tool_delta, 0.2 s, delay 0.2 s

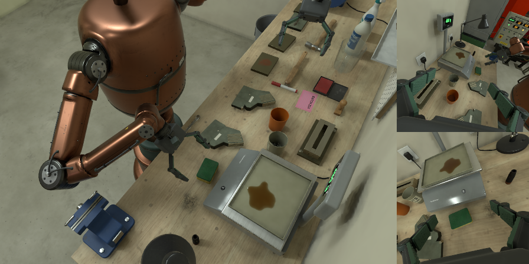R -41 929 483, 60 75 -28, -54 12 -84, 138. L 339 682 804, -33 55 -77, -92 -2 38, 138. Camera 1979, -3 83 56, 100 4 0

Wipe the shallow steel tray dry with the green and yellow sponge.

R468471521501495487500 L500500500
